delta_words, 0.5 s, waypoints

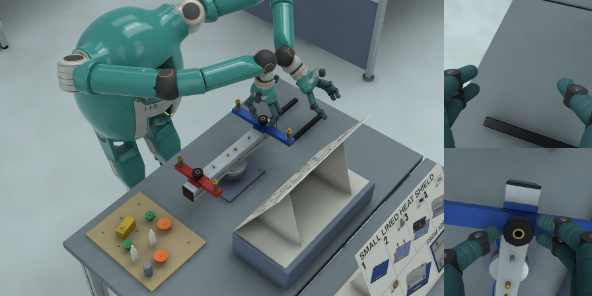R 98 1405 1462, 0 100 0, 86 0 -51, 41, tips 0 -30 145, 12 28 146, -12 28 147. L 334 1459 1574, 67 67 -33, -46 1 -89, 90, tips 0 54 146, 12 -53 147, -12 -53 146. Base. Camera 1560, -2 73 69, 100 3 0

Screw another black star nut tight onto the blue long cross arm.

R right 0 ccw 29 close 29t500520495i500483497m500481496 L right 0 open 1t500500500i500500500m500500501 B500500500
